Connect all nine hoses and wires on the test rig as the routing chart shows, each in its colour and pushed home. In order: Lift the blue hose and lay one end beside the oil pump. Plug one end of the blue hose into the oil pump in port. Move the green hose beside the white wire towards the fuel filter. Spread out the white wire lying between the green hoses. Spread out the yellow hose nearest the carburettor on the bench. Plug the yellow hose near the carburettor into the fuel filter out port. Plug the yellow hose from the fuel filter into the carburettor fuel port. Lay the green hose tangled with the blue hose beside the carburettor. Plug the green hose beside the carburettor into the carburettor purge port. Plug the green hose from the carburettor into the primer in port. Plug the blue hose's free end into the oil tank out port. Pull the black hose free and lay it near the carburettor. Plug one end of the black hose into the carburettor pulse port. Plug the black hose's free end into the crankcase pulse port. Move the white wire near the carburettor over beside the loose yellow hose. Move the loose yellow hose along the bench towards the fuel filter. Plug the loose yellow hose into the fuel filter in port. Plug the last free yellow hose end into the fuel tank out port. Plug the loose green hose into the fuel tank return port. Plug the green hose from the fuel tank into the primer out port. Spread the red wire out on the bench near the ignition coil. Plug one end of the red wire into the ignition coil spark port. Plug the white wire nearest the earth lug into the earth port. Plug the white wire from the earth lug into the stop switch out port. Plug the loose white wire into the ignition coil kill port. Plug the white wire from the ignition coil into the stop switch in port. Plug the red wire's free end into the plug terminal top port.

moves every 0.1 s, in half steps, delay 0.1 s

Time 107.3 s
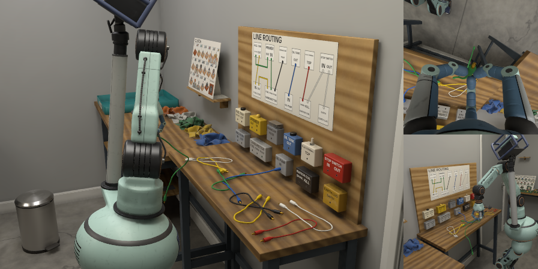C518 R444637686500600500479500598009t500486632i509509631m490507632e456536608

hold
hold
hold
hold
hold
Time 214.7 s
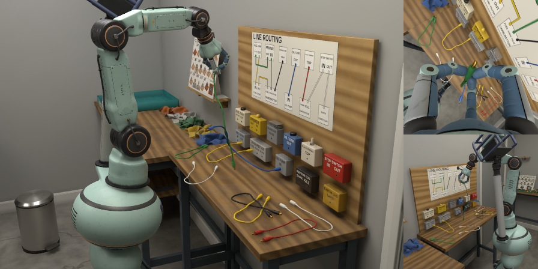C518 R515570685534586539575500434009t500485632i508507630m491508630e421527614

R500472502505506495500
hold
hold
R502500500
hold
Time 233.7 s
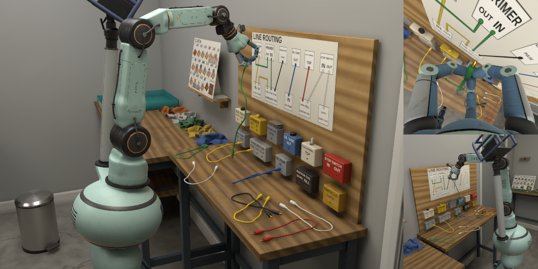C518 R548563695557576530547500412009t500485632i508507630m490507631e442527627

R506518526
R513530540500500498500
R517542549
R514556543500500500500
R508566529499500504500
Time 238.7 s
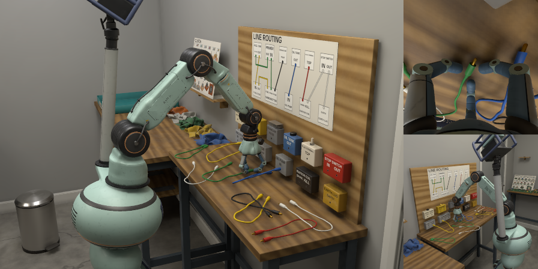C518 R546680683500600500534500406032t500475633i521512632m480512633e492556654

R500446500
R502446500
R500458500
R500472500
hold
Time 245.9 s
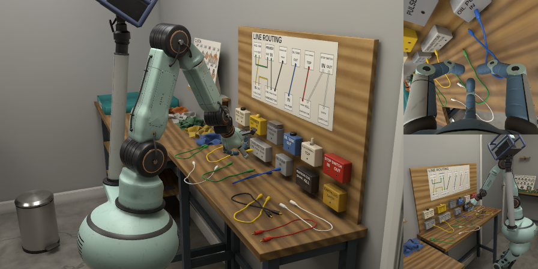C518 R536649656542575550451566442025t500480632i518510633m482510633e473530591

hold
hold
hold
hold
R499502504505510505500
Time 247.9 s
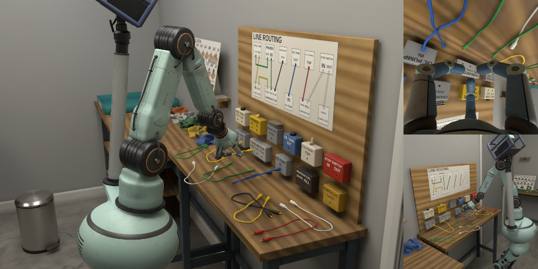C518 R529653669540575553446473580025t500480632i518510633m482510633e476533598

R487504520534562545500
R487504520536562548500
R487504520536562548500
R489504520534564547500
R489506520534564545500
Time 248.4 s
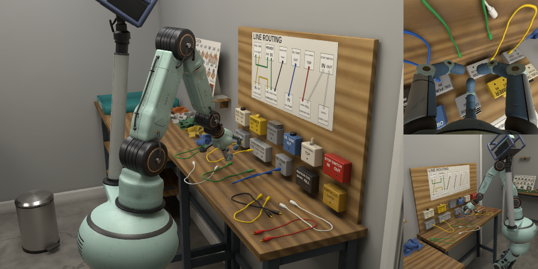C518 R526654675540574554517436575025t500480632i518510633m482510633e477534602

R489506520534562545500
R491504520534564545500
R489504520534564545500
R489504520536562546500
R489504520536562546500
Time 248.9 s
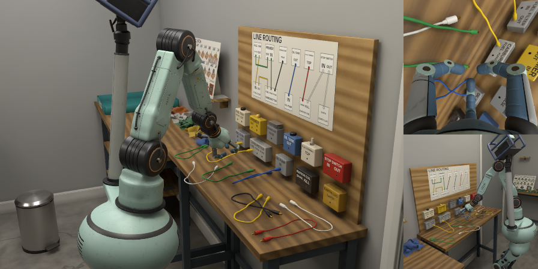C518 R523656680541574554577441524025t500480632i518510633m482510633e477535606

R490504518534564547500
R488504518534564545500
R488504518536564546500
R488506518534562545500
R489506520534564545500
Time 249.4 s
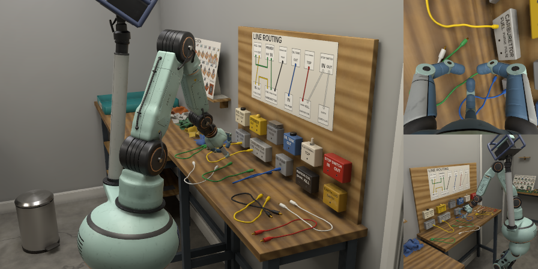C518 R520657686541574554589482457025t500480632i518510633m482510633e477537609

R489506520534564545500
R489508520534564545500
R487512520534564545500
R489514520534564545500
R489514520534564545500
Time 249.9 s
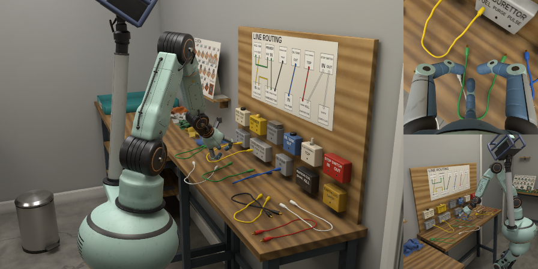C518 R517659690542574553551529419025t500480632i518510633m482510633e476539614

R490514518533564545500
R490514518533564543500
R490516518532560540500
R490514516527552535500
R493510513521540525500
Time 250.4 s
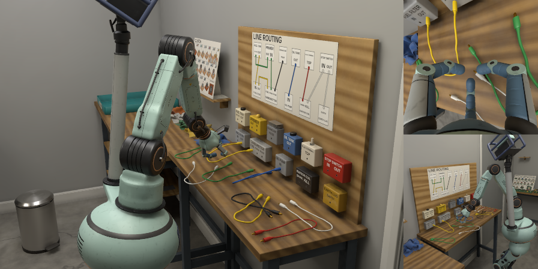C518 R514663696542575551475564427025t500480632i518510633m482510633e476542620

R496506509513526515500
R499502504506512508500
hold
hold
hold
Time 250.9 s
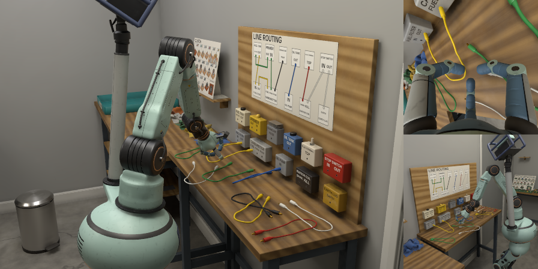C518 R513665698543575550451566442025t500480632i518510633m482510633e476543623

hold
R513508507
R527516517500498500500
R541526528500496502500
R551534537500494502500
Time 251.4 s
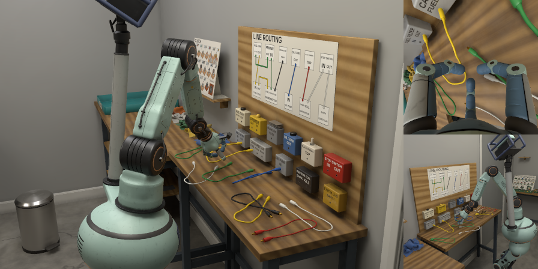C518 R516666700542575550452566442025t500480632i518510633m482510633e478545624

R549540534
R539538526500498500500
R521534515
R505528505502498499500
R500516500
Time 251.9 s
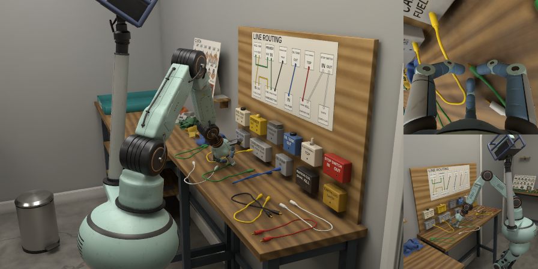C518 R527677707540576551453565440025t500480632i518510633m482510633e486555632

R500506500
hold
hold
hold
R499504498500502500500
R499508496
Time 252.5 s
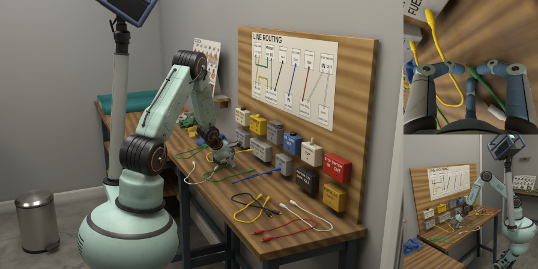C518 R527679707540575552454566440025t500480632i518510633m482510633e486556633

R499506496
hold
Rm500502500
Rt500505500i496499500m505499500
hold
Rt500505500
R500504500t500504500i496499500m505499500
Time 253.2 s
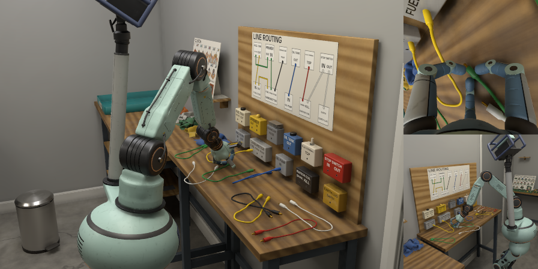C518 R526679707540575552453566441018t500483632i516507632m484507632e486556634

Rt500504500i496499500m505499500
Rt500504500i496499501
Rt500500499i498501499m502500499
Rt500501498i495499496m505499496
Rt500504496i491497493m509496493
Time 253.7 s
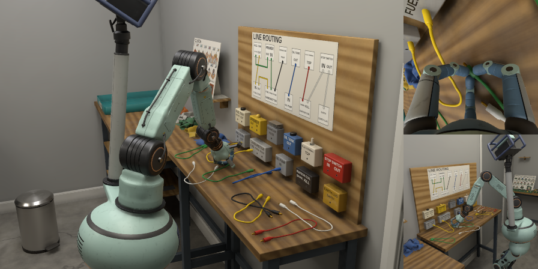C518 R526679707540575552453566441010t500488632i513505633m488505633e487556634

Rt500506496i489496492m511495492
hold
hold
Rt500502500i488496492m512497492
hold
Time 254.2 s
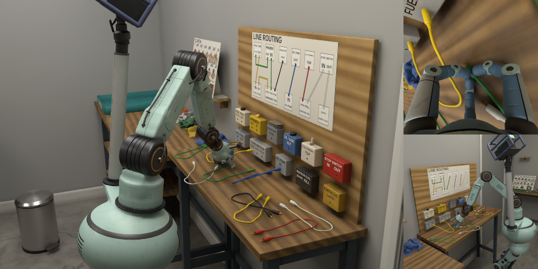C518 R526679707540575552454566441007t500491628i513505632m488504632e487556634

R500500500503502497500t500501500
R500500500508502494500
R500498500513500489500m512497491
R500496500518498486500t500501500
R500496500520500486500m513497491
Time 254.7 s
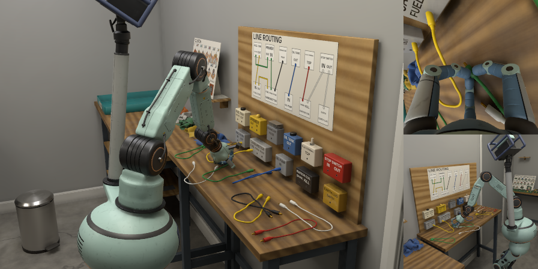C518 R527679706543572554455569443007t500491629i513505632m488504632e486557635

R500496500520500486500
R498494500515500489500i487497491m513498491
R499490498
R500484500500500500500t500501501
R502478500495500503500
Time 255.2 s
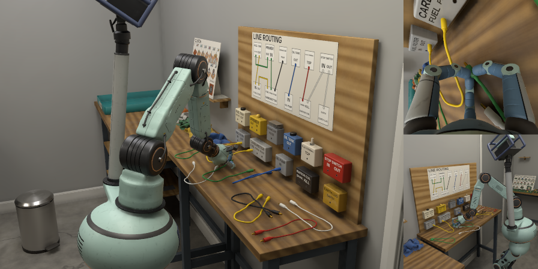C518 R526677707550558564464582455007t500491629i513505632m488504632e487559636

R502476500493500504500
R500478500492500506500
R500480500495500505500
R500486500
Rt500500501i487496490m514498491
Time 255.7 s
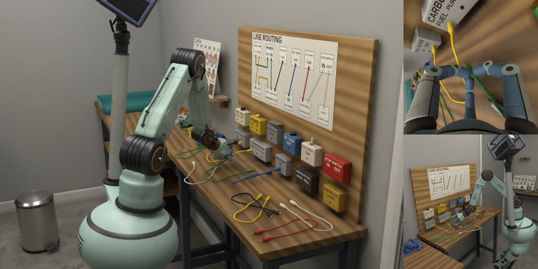C518 R527671707548563561461578451007t500491629i513505632m488504632e485554632

R500498500
Rm514499491
hold
hold
Ri487497490
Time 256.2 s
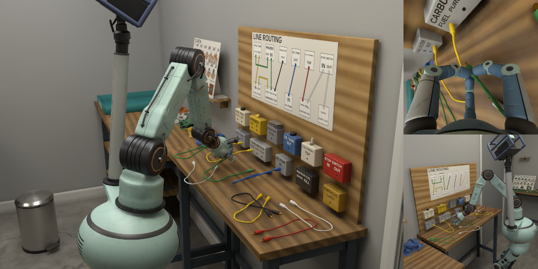C518 R527670707548563561461578451007t500491630i513505632m488504632e484553631

R504500501500502500500
R512500501500508500500i486497490
R522500501500516500500
R534500504500524498500m514499490
R544500506500530498500
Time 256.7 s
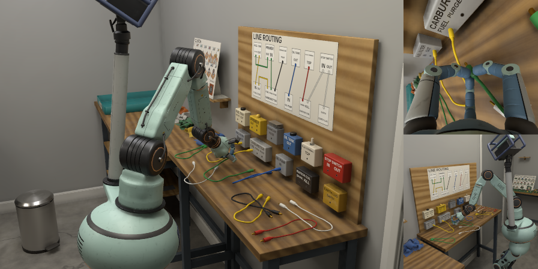C518 R529670707552563558458578453008t500491630i513505632m488505632e485554632

R553498509500534498500
R559498510500532498500
R555500511500526498500t500500501
R545500511500520500500
R533500508m514499491
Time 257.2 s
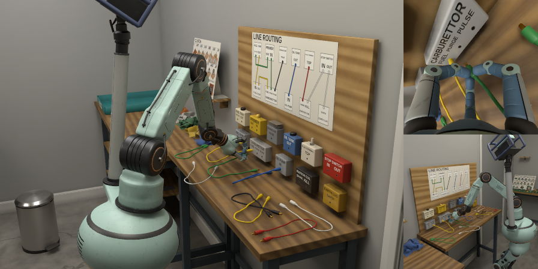C518 R544670709566562542448579467008t500491630i513505632m489505632e486559637

R521500505500504498500
R510500502
hold
hold
R500500500
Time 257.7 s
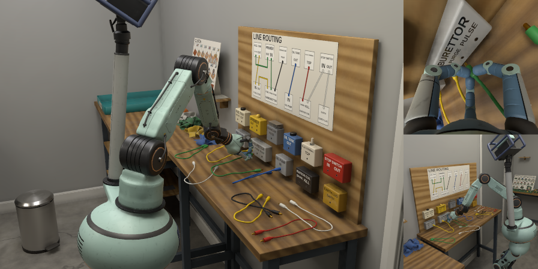C518 R549670710569562539447579470008t500491631i513505632m489505632e488561638

hold
hold
R506498501500502502500
R510496502499502504500
R512494501499502504500
R512494501499504504500
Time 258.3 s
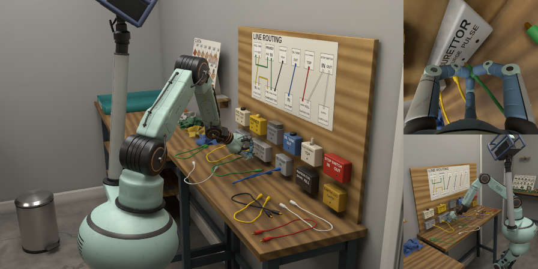C518 R551670710568563538445578470008t500491631i513505632m489505632e488561638

R508498502
R505504503
R503506505
R503504507i485498489
R503504507
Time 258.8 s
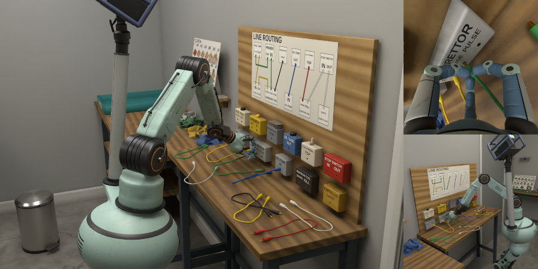C518 R552670711568564536443577470008t500491631i513505632m489505632e489562638

R501504504m513498491
R501502502501500496500
R503498503503502495500
R501496504503502495500t500505496i487494492m513494492
R501496504503502495500
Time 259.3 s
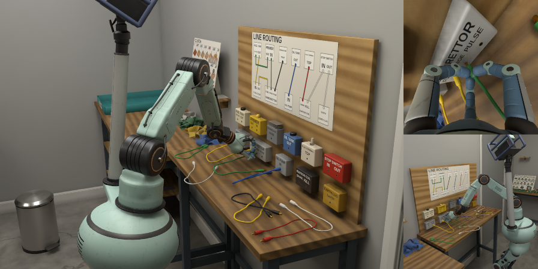C518 R553670712570562537445579472008t500491631i512506632m488505632e489563639

Rt500505496
R504500501500502498500t500504498
Ri487493491
Rm513495491
hold
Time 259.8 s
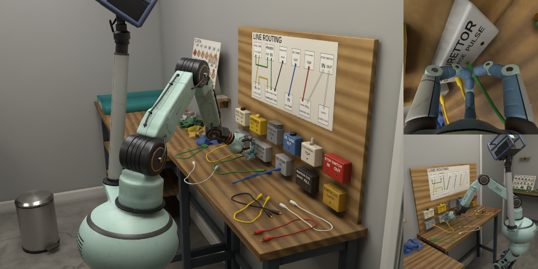C518 R553670712572560536447580473006t500493629i512507633m488504633e488564640

hold
R504500501503502495500t500507496i482490485m518492485
R504500501505502489500t500513491i475486476m525488476
R504500501506504485500
R504500501508504485500t500513491i474485475m526488475
R504498501508504483500
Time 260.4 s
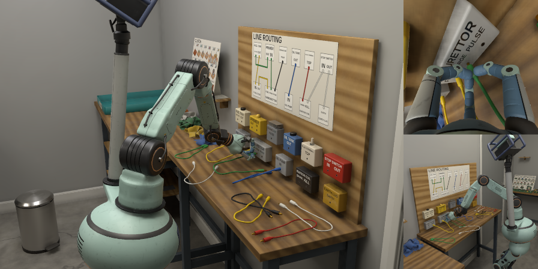C518 R553670712576554537452584476004t500496627i511508634m488502633e488566642

R502500500508504483500t500509496i478485477m525492479
R501504502507504487500
R500500502500500500500t500496508i500500501m505503502
R500500500t500497508m506502502
Rt500498506m507502500
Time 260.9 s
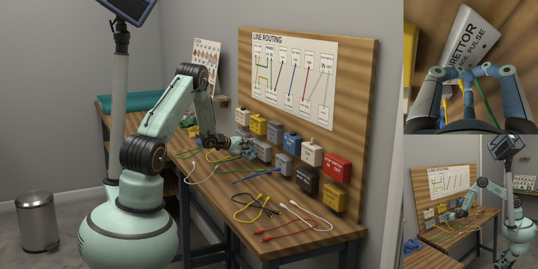C518 R554669712582544537460590482000t500498626i510505633m489500632e488568644

Rt500501503m509500498
Rt500502502m511500497
Rt500500502m511499497
Rt500502499i492496495m512498492
Rm513498491
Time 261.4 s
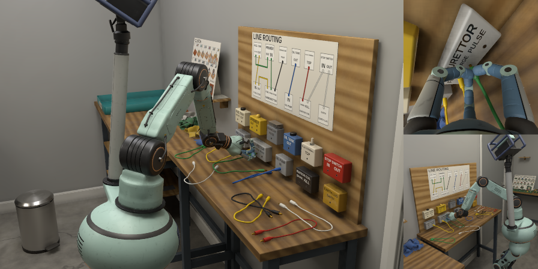C518 R554669712581545538459589481001t500499632i511506634m489501637e488568644

R502502500t500503498i491495494
R503504503501502496500i491495494m514497491
R505506503504502491500t500504498i490494493m515497490
R507504506i489494493m516496490
R507504506t500504497i489494492m516496489
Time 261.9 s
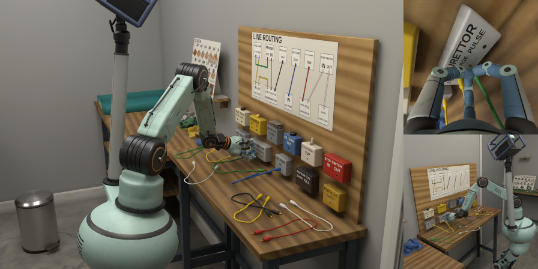C518 R554669712583542537462591483000t500499631i511506634m489501636e488569645

R509506506t500505497i488494491m517496488
R509508504i487494491m518495488
R512504503t500506496m518495487
R512502501i486493490m519495486
R511502505m520494486
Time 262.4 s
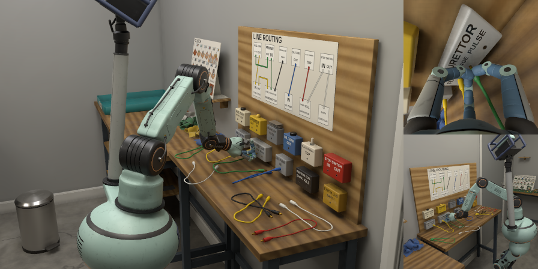C518 R555669713583541538463591483000t500500630i510505633m489501636e488570645

R509502506t500507496i486493490
R507502506t500504497i489495493m516496489
R507504506t500502500i493497497m512498493
hold
R503506503t500502500
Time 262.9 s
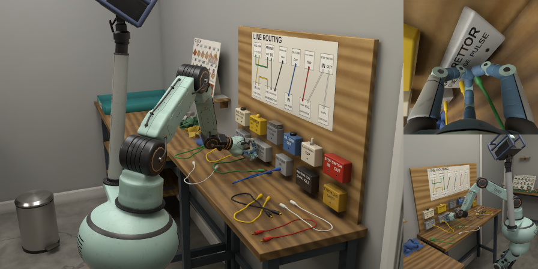C518 R556669713583541538463591483000t500500630i510504633m490501636e489570645

Ri493498496
hold
hold
Rt500501499m511497492
R502506500500502498500t500496500i497500497m507500494
R492508498502506490500t500487502i503504499m499504496
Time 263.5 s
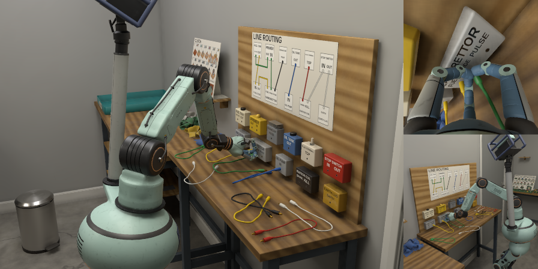C518 R556669713583541538463591483000t500499631i510504633m489501636e489570645

R482508496506508483500t500483504i506506500m494507497
R475508494509510480500t500484504m493508498
R473506492509510480500t500492500m493509499
R482504496505506487500m495508500
R494502499501502494500m497507500
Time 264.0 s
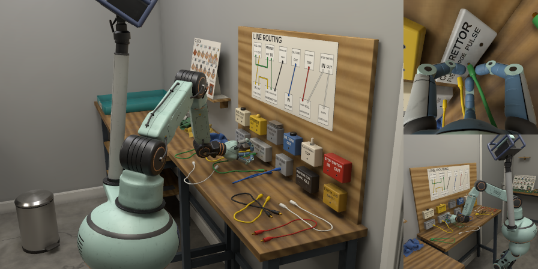C518 R552670711590527534475596491020t500481633i516509633m484507632e486576650

hold
Rm500502500
Rt500505501i495497500m502498501
Rm502496501
Rm503496500
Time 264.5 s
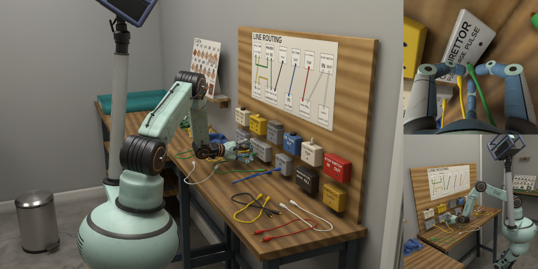C518 R551670711591525533477597492021t500483633i514508633m482513633e485578651

Rt500504500i495497500m504496500
Rt500504500i495497500m505497500
Rt500504500i495497500m504497500
Rt500505500i500500499m505497500
Rt500505500m505497500
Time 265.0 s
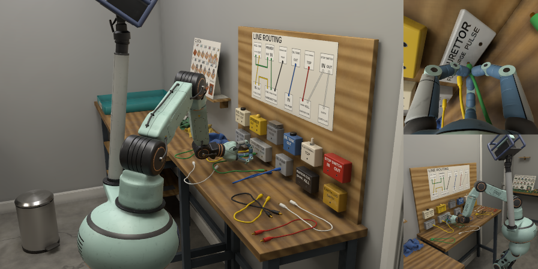C518 R551670711591525533477597492008t500489633i509505634m487508633e485578651

Rt500505499m500500499
Rt500504497i493496496m505497496
Rt500511491i483490487m515491487
Rt500513488i479487482m520488483
Rt500515487i477486479m522487481
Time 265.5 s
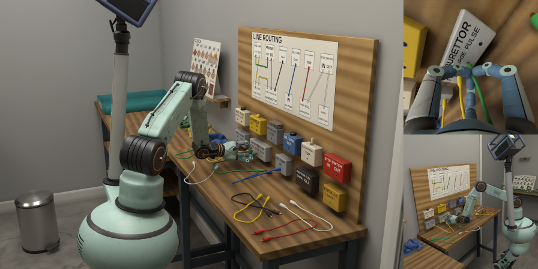C518 R551670711591525533477597492006t500493633i510506633m488507633e485578651

R503498503t500517486i476485476m524486478
R507498504t500515487i478487479m522488480
R509496504t500517485i476486476m524486477
R512496503t500518483i474484473m526485474
R513496505
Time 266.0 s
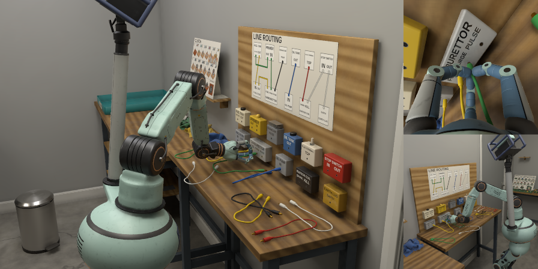C518 R551670711591525533477597491006t500493633i510506634m488507633e485577651

R513498505t500514487i479487479m520489480
R511502507t500515488
R513504507
R515504506i479486480
R516504504
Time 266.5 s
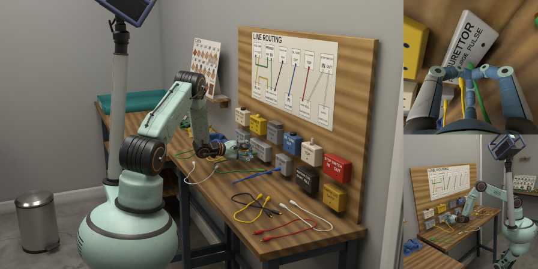C518 R552669712591524533477597492000t500497629i505505629m493504629e486578651

R518502502m520489481
R518500502
R514498503
R509496504
R509498504
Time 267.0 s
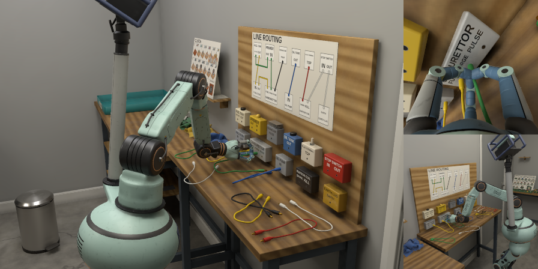C518 R553669712591525533477597492000t500497630i505505629m493504629e486577651

R509500504
R509502504
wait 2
R501500502
R494500499
R494500499
